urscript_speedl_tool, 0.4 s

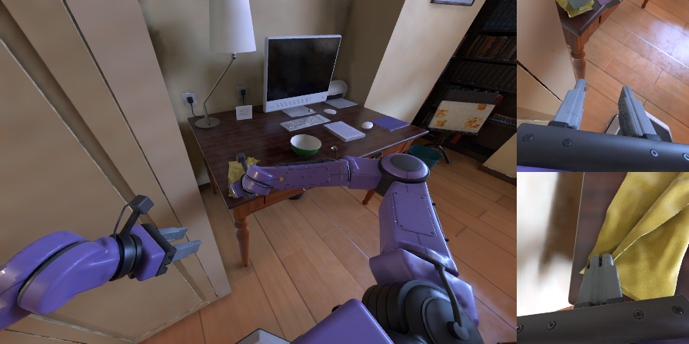R -85 476 462, -42 73 54, 79 0 61, 3. L -168 385 206, 43 70 57, 80 0 -61, 44. Camera 504, 0 65 76, 100 0 0

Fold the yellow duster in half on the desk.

speedl(in_tool([0.000, -0.001, 0.001, 0.00, 0.00, 0.00]), a=5) # right
rq_move(240) # right
speedl(in_tool([0.000, 0.000, 0.000, 0.00, 0.00, 0.00]), a=5) # left
rq_move(137) # left
